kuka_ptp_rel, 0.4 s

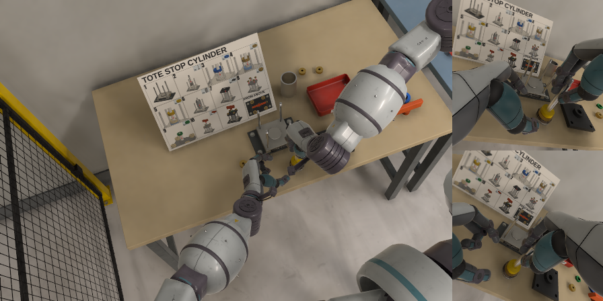R joints 119 20 -110 124 45 -95 122, 596 66 142, 9 -2 -100, 97 -23 9, 3, tips 22 44 153, 35 67 155, 8 68 155. L joints -62 112 51 125 -17 -17 157, 595 146 99, 3 -77 -64, -100 -3 0, 43, tips 22 -15 153, 22 -101 155, 9 -54 93. Torso joints 452. Base. Camera 121 445 1350, 44 -14 -89, -52 -85 -12

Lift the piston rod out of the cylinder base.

R: PTP_REL {A1 -1.58, A2 -0.25, A3 -1.36, A4 -0.75, A5 -2.01, A6 0.63, A7 0.62}
R: GRIP(0.0)
L: PTP_REL {A1 -0.20, A2 0.07, A3 0.09, A4 -0.11, A5 -0.08, A6 0.01, A7 0.07}
